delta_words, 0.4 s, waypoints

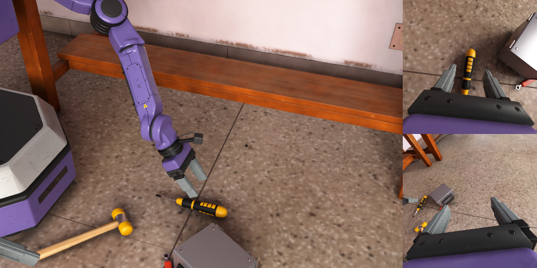R -285 653 423, 82 57 2, 1 1 -100, 94. L -6 926 930, 52 83 -20, -35 0 -94, 63. Camera 1029, 0 62 78, 100 -1 0

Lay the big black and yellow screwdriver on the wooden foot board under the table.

R down 48 tipaway 0 L down 49 tipaway 0
